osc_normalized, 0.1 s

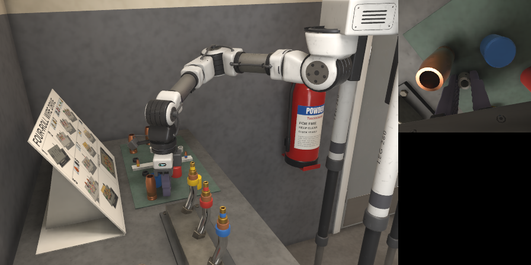R 673 116 15, 0 0 -100, 7 -100 0, 17. Base. Camera 534 868 494, 5 -92 -38, -100 -5 -3

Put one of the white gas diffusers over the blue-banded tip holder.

[0.000, -0.001, 0.080, 0.000, 0.000, 0.000, 0.83, 0.000, 0.000, 0.000]
